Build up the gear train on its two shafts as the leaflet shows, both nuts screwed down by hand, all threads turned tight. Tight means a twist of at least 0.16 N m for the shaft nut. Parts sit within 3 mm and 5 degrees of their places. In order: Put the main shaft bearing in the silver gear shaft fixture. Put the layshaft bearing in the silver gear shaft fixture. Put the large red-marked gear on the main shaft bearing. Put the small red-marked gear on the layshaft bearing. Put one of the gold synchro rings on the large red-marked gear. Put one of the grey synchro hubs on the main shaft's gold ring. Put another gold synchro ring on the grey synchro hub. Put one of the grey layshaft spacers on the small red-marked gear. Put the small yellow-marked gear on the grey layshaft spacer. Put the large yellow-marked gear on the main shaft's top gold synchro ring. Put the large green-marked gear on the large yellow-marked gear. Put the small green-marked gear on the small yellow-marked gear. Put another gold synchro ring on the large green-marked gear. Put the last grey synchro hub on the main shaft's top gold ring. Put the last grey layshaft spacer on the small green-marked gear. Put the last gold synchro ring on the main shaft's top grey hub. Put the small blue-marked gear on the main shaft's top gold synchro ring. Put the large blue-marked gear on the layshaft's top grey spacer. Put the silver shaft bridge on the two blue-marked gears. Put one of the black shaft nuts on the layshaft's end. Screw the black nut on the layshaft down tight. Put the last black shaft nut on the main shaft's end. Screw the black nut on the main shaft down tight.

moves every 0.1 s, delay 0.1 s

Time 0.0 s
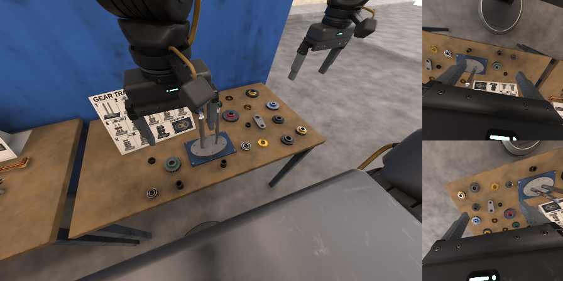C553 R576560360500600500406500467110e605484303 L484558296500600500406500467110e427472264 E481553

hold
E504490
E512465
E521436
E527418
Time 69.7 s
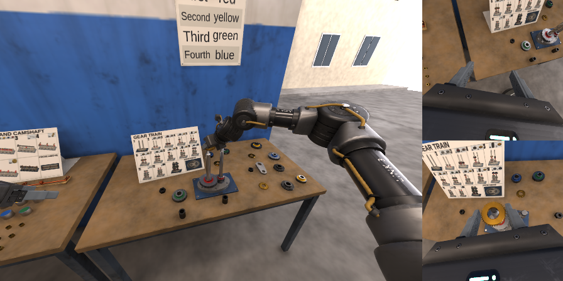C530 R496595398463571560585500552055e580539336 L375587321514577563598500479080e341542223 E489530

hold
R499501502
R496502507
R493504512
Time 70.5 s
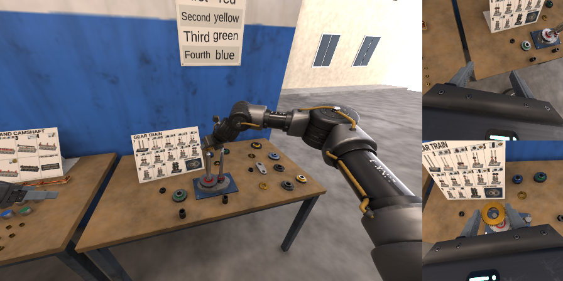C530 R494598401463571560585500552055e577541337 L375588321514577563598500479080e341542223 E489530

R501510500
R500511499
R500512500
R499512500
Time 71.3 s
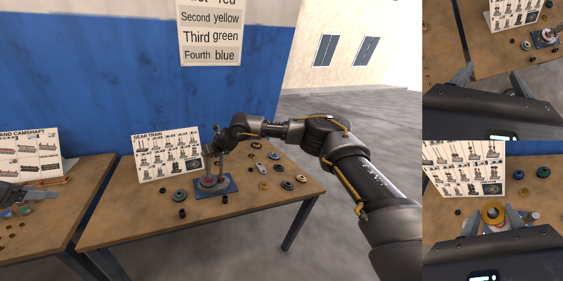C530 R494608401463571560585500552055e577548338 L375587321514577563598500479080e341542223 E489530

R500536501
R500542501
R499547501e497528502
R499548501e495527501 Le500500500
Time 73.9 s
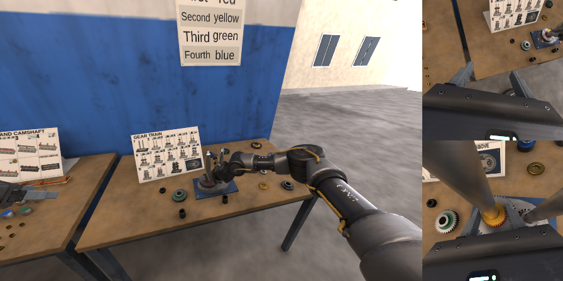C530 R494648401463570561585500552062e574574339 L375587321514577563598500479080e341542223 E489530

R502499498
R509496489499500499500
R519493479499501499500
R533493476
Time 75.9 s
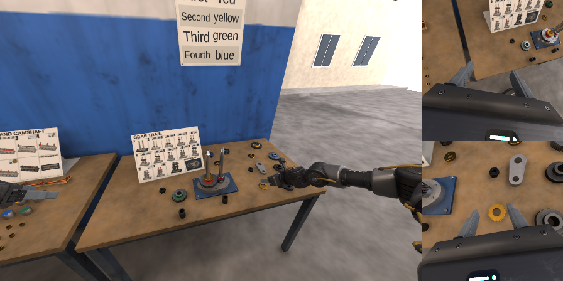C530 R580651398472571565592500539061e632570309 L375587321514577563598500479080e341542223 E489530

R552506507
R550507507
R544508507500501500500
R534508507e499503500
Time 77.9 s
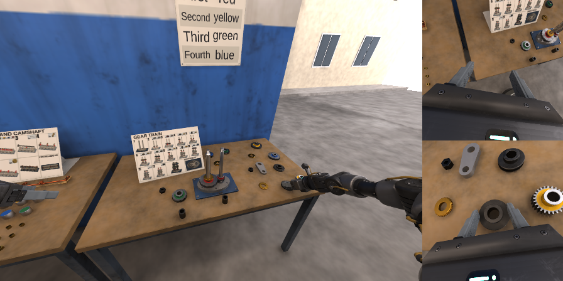C530 R613664402474571566593500536061e633576306 L375587321514577563598500479080e341542223 E489530

R500500500500500500460
hold
hold
hold
hold
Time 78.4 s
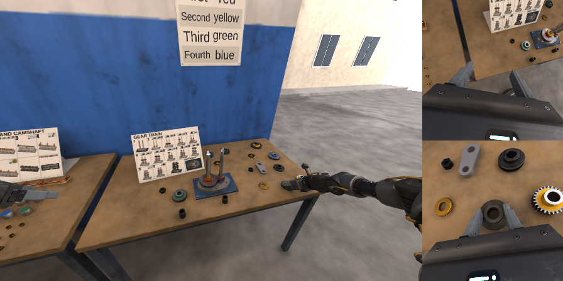C530 R613664403474571566593500536041e633577306 L375587321514577563598500479080e341542223 E489530

hold
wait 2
R498491500
R494481500
R484470500
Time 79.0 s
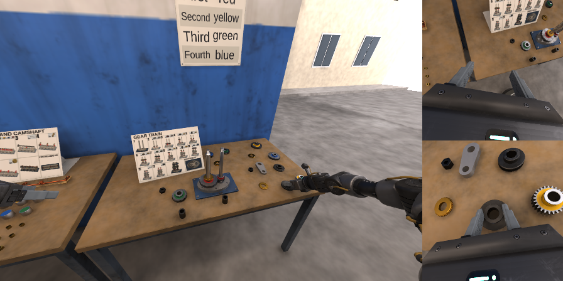C530 R613663402474571565593500536041e633576305 L375587321514577563598500479080e341542223 E489530

R474465496
R466462495
R462463494
R459465495
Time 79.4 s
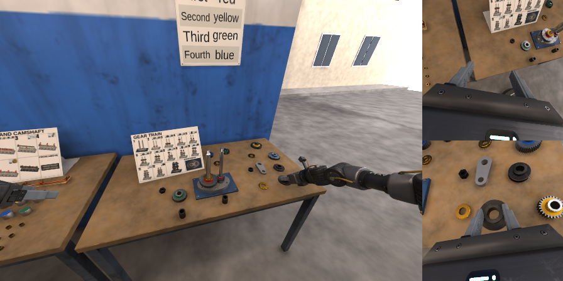C530 R604650401475571566593500536041e636569303 L375587321514577563598500479080e341542223 E489530

R457466496
R456466496e495483509
R457466495
R459467496
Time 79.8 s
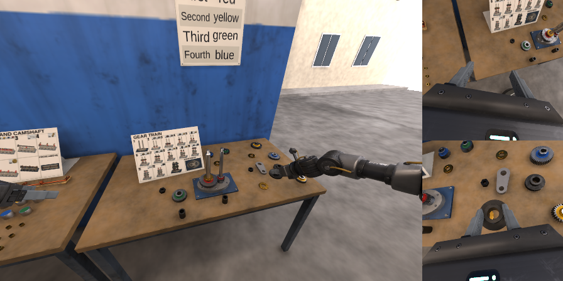C530 R586636399474571566593500536041e635563304 L375587321514577563598500479080e341542223 E489530

R459467497
R459466497
R457465496
R456465496
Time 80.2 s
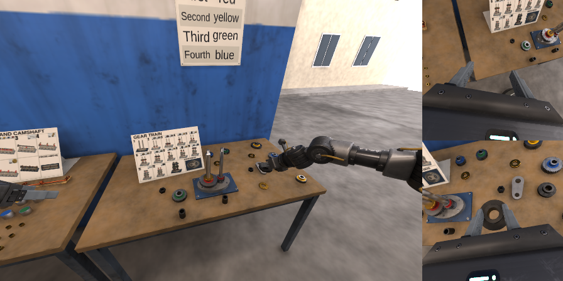C530 R569622398474571566593500536041e631557310 L375587321514577563598500479080e341542223 E489530

R456465497e475476520
R456467499
R457468500
R456469500
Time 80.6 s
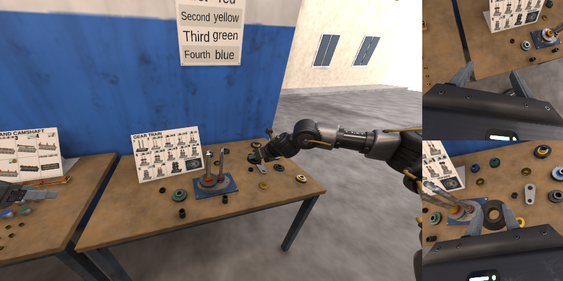C530 R551608397474571566593500536041e621547318 L375587321514577563598500479080e341542223 E489530

R455470500
R453473500
R451475501
R450479502e454480516
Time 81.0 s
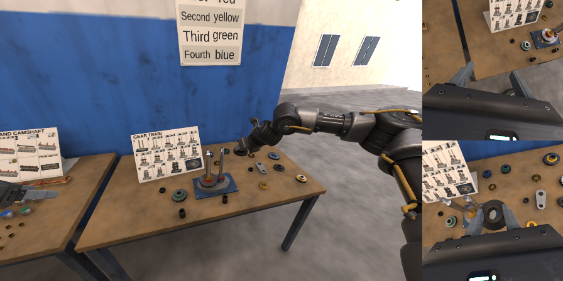C530 R532596397474571566593500536041e606539326 L375587321514577563598500479080e341542223 E489530

R449483503e453483514
R450489504501500500500e452489513
R453496505e454495511
R459503506
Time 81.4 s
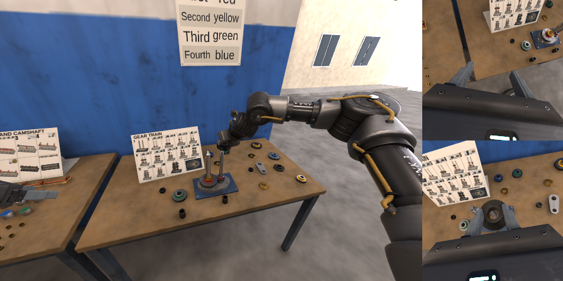C530 R511590398475571566593500536041e586533332 L375587321514577563598500479080e341542223 E489530

R467509506
R477511504
R485511503
R493506501
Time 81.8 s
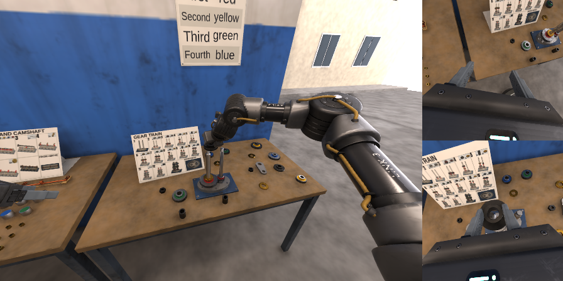C530 R496593401475571566593500536041e572534336 L375587321514577563598500479080e341542222 E489530

hold
hold
hold
hold
hold
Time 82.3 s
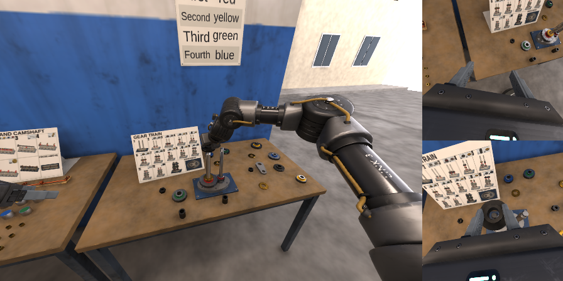C530 R494595401474571566593500536041e570535336 L375587321514577563598500479080e341542223 E489530

hold
R501498499
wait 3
R500502500
R499505500
R499508500
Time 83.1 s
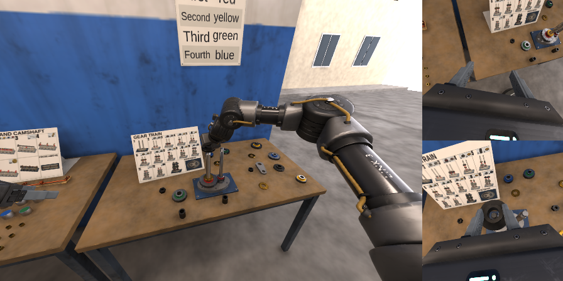C530 R494595401474571566593500536041e570536336 L375587321514577563598500479080e341542223 E489530

R499509500
R500511499
R500512499
R500512499
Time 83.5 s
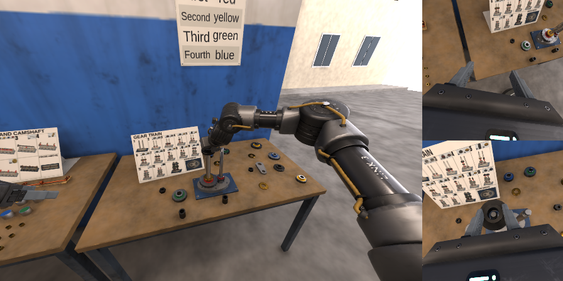C530 R494600401475571566593500536041e570538337 L375587321514577563598500479080e341542223 E489530

R500513499
R500519498
R501525499
R501535499
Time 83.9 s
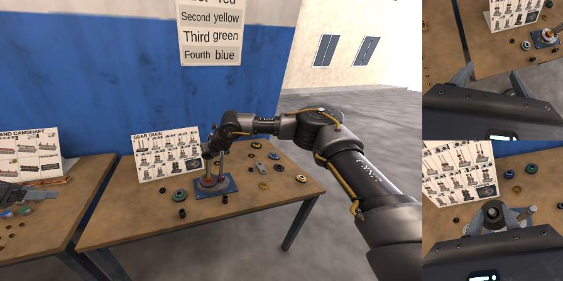C530 R494607401474570566593500536041e570543338 L375587321514577563598500479080e341542223 E489530

R502542499e499524504
R501546499e497526504
R500546499
R500542499
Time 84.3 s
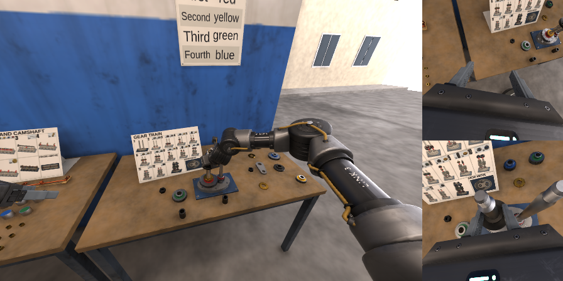C530 R494625401475571566593500536041e569553339 L375587321514577563598500479080e341542223 E489530

R500536499
R500529499
R500523499
R500515500
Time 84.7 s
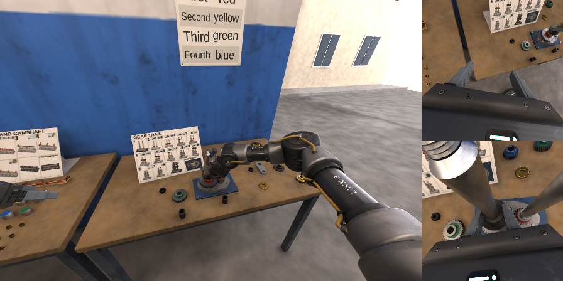C530 R494640401474571566593500536041e568563340 L375587321514577563598500479080e341542222 E489530

R500509500
R500503500
hold
hold
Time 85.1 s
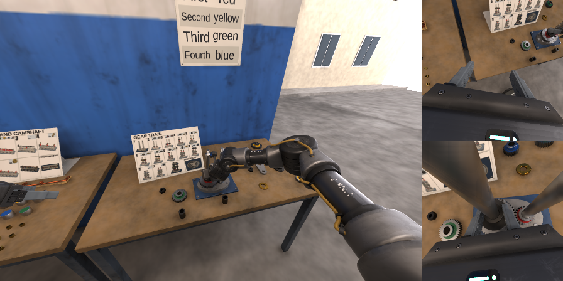C530 R494644402474571566593500536041e567567340 L375587321514577563598500479080e341542223 E489530

R500501500500500500514
R500501500500500500512
hold
hold
R502500498
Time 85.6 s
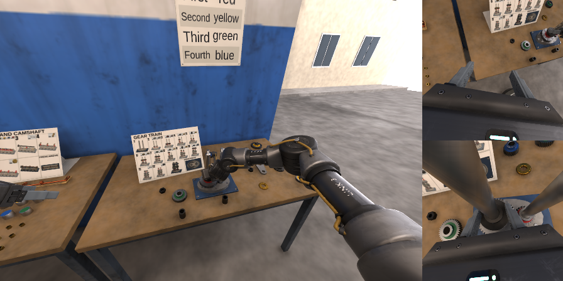C530 R494644402474571566593500536053e567567340 L375587321514577563598500479080e341542223 E489530

R509497491
R520494484
R534494482
R546497485500500500522e546492493
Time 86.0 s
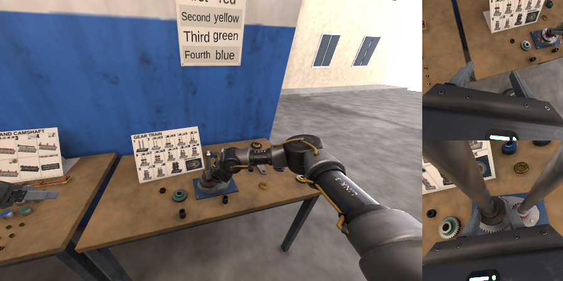C530 R498643398474571566593500536053e572566339 L375588321514577563598500479080e341542223 E489530

R554500491e550492489
R556503496
R555504499
R554505501
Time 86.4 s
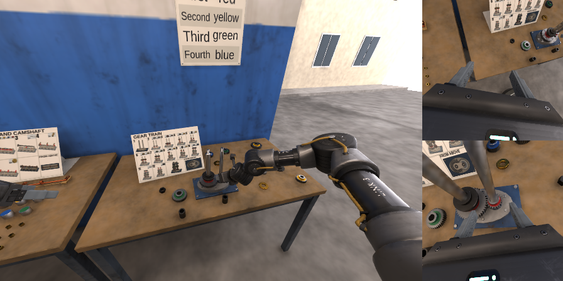C530 R519642394474570566593500536075e592562335 L375587321514577563598500479080e341542223 E489530

R553509504
R551511506e536502481
R550511507
R552511508
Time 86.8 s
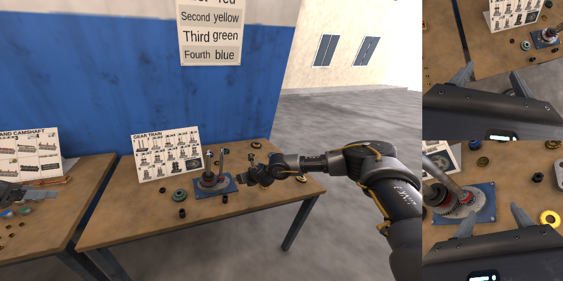C530 R540645395474571566593500536075e610564327 L375587321514577563598500479080e341542223 E489530

R552513508
R551514509
R547513509
R542513508
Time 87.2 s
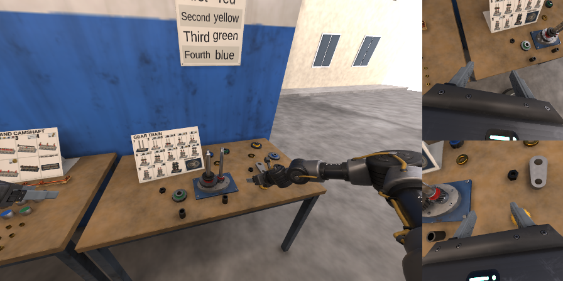C530 R562650399474571566593500536075e621567319 L375587321514577563598500479080e341542223 E489530

R532511507
R522509505
R512505503
hold
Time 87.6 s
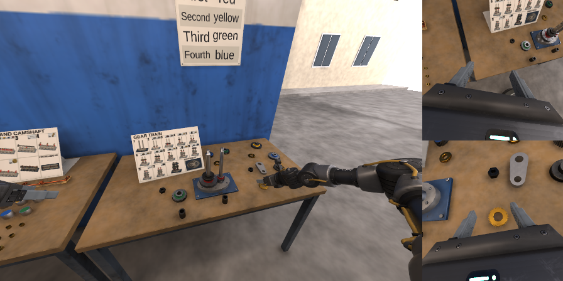C530 R576655402474571566593500536075e626569315 L375587321514577563598500479080e341542223 E489530

hold
hold
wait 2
R499501500
Re498497502
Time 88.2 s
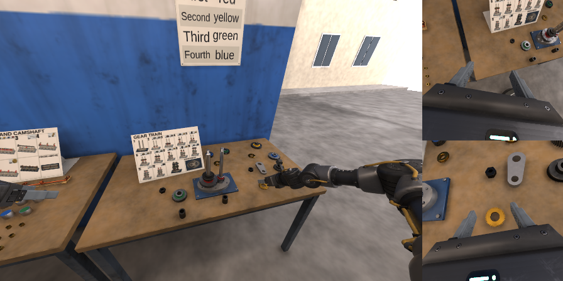C530 R578656402474571566593500536075e626570314 L375587321514577563598500479080e341542223 E489530

hold
hold
hold
hold
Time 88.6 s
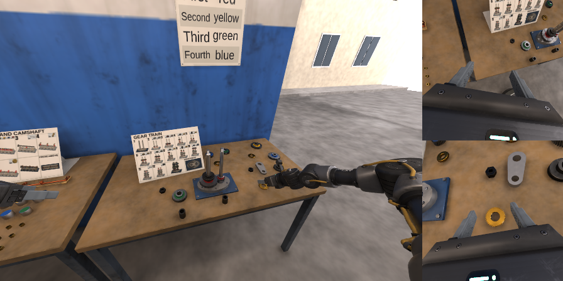C530 R577656402474571566593500536075e625569315 L375587321514577563598500479080e341542223 E489530

R500510500
R500520501
R500524500
R500519501
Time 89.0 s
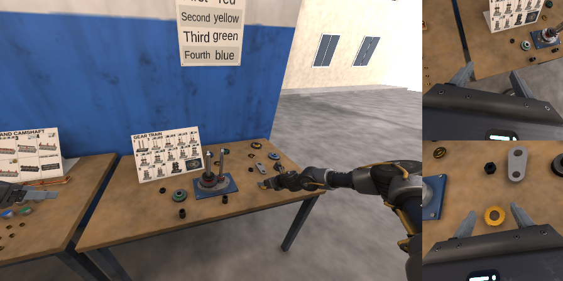C530 R577661402474571566593500536075e624572316 L375587321514577563598500479080e341542223 E489530

R499512500
R499507500
R500503500
R500503500
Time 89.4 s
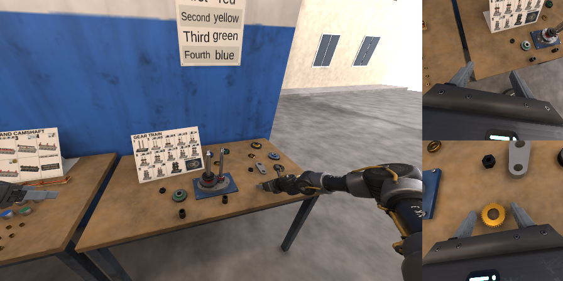C530 R577666402474571566593500536075e622576317 L375587321514577563598500479080e341542223 E489530

hold
hold
hold
R500499500500500500460
hold
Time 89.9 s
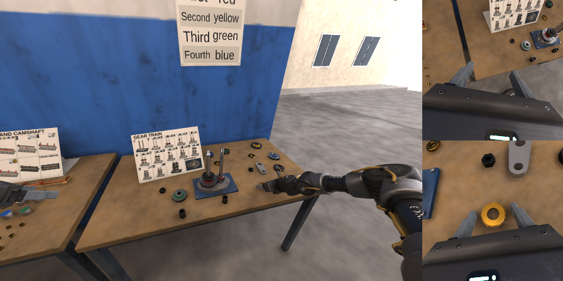C530 R577667402474571566593500536075e622576317 L375587321514577563598500479080e341542223 E489530

R500500500
hold
hold
hold
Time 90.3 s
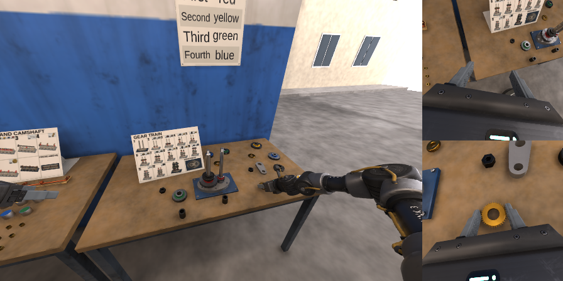C530 R577667402474570566593500536054e622576317 L375587321514577563598500479080e341542223 E489530

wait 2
R497487499
R493472499
R485459502
R477456502e498474505
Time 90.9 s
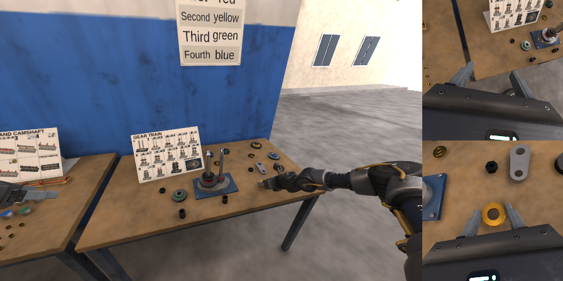C530 R575660402475571566593500536054e623573316 L375587321514577563598500479080e341542222 E489530

R470455503
R466456503
R465458502
R467458501
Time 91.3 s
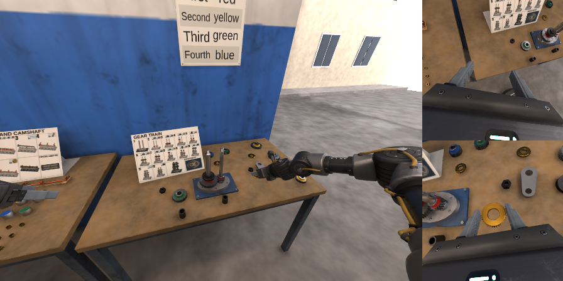C530 R562641403474570566593500536054e622563319 L375587321514577563598500479080e341542223 E489530

R467458501
R466458501
R465458501e477472513
R464458502
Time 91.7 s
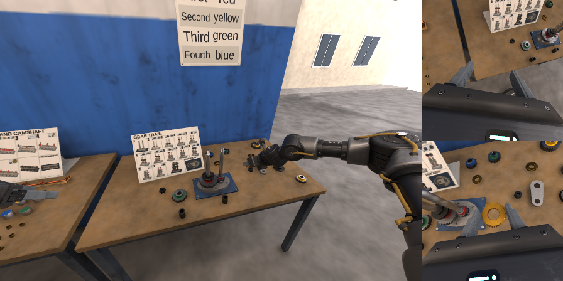C530 R548623403474570566593500536054e616554323 L375587321514577563598500479080e341542223 E489530

R465459501
R464458500
R463459500
R463463500
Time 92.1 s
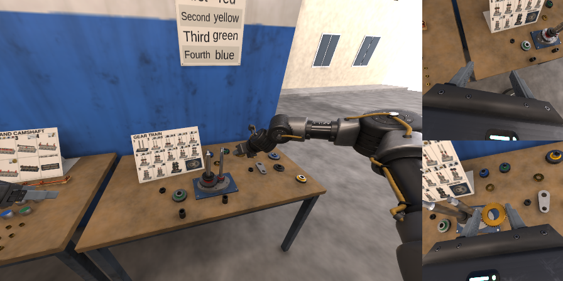C530 R533606404474571566593500536054e605542327 L375587321514577563598500479080e341542223 E489530

R460465499
R456468499e462476507
R453479497e457481508
R450490496
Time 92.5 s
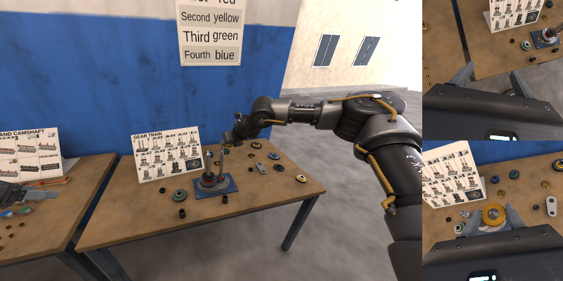C530 R516592403474571566593500536054e591532331 L375587321514577563598500479080e341542223 E489530

R452503496
R458511498
R469515499
R480513499
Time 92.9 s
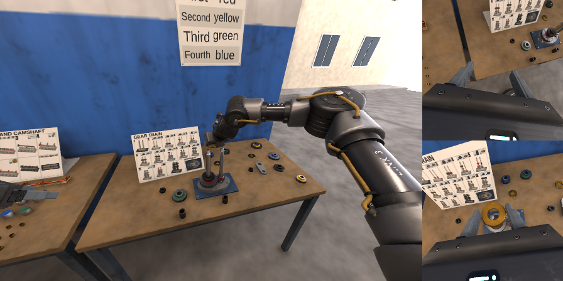C530 R497594402475571566593500536054e573531335 L375587321514577563598500479080e341542223 E489530

R491508498
R498502499
hold
R500500500
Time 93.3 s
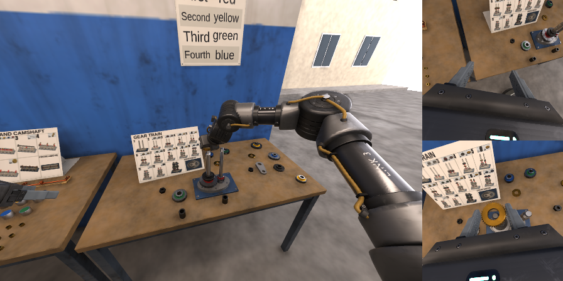C530 R493597402474571566593500536054e568533336 L375587321514577563598500479080e341542223 E489530

hold
R500502499
R501504499
R502508499
R501510499
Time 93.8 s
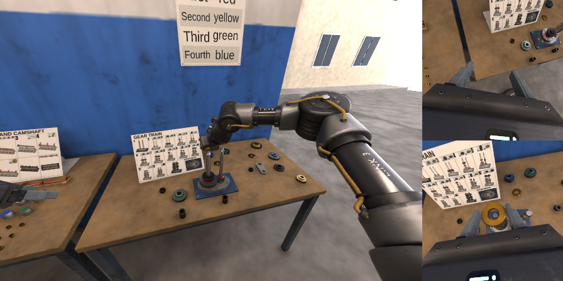C530 R493598402474571566593500536054e568534336 L375587321514577563598500479080e341542223 E489530

R500511499
R500512500
R500512500
R500513500
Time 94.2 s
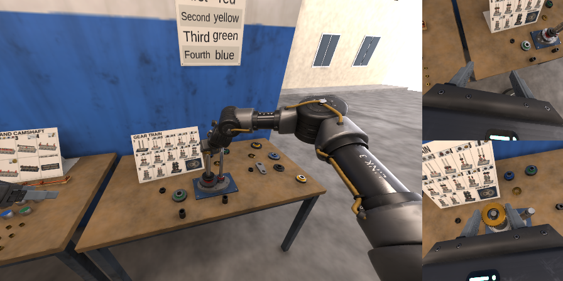C530 R493603401474571566593500536054e568537337 L375587321514577563598500479080e341542223 E489530

R501517500
R501524501e498512503
R500535501
R500544500
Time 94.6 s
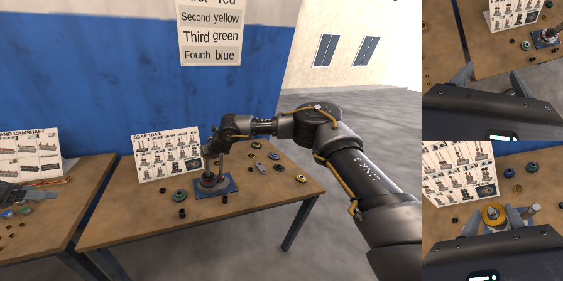C530 R494610402474571566593500536054e568541338 L375587321514577563598500479080e341542223 E489530

R500547500
R500546501
R500539501
R500534501
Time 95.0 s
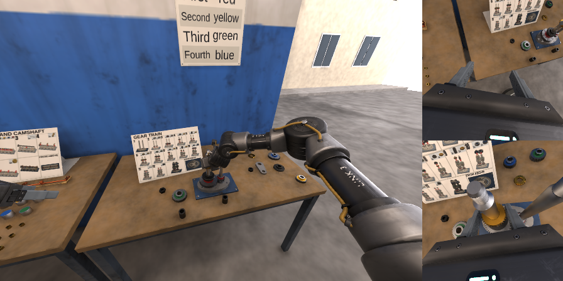C530 R494629402475571566593500536053e566553340 L375587321514577563598500479080e341542223 E489530

R500525501
R500517501e496508501
R500509501
R500504501
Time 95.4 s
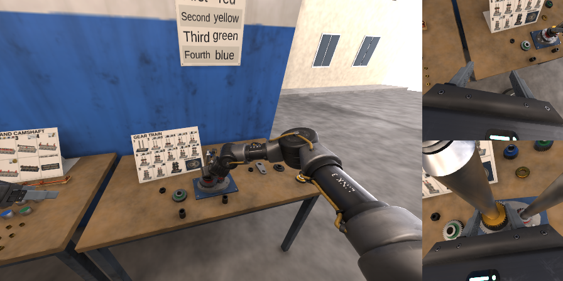C530 R494640402474571566593500536053e565561340 L375587321514577563598500479080e341542223 E489530

hold
hold
R500500500
hold
hold
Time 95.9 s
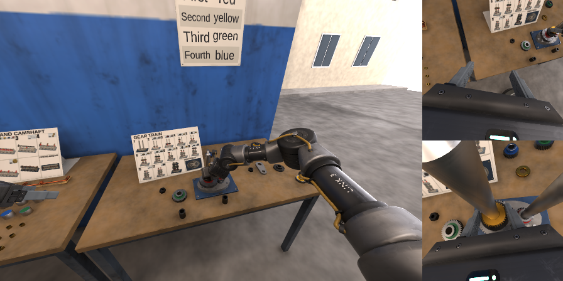C530 R494641402474570566593500536053e565561340 L375587321514577563598500479080e341542223 E489530

hold
R500500500500500500514
hold
hold
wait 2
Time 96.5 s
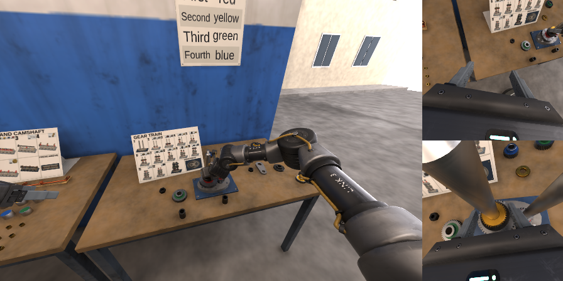C530 R494641402474570566593500536067e565561340 L375587321514577563598500479080e341542223 E489530

R500500500
R501499496
R502496484500499500500
R501494471500497500500
R494494461500495500500
R485497456500493500484
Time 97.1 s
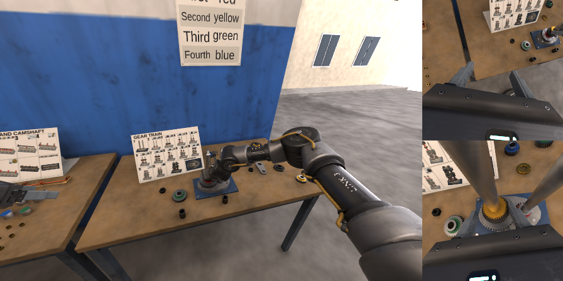C530 R494640395473570566593500538067e568559340 L375587321514577563598500479080e341542223 E489530

R474502456500491499500
R468507459499490499500e480502502
R466512462499490500500e477505501
R467514465500490500500
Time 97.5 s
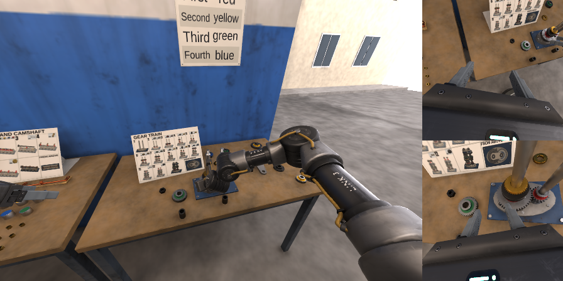C530 R485640378466571562587500549051e564559340 L375587321514577563598500479080e341542223 E489530

R468517466500490500500
R469518468500491500500
R472519471500492500500
R475517476500494500500
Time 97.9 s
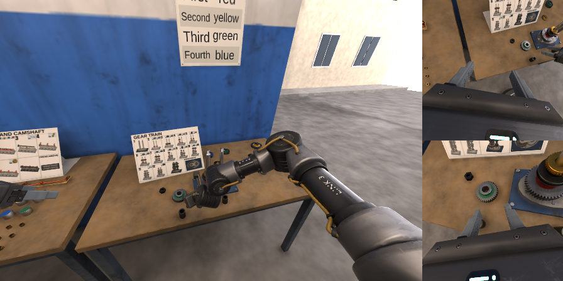C530 R471647363458571557580500560051e555564340 L375587321514577563598500479080e341542223 E489530

R481514482500496500500
R487510488500497501500
R494505495
hold
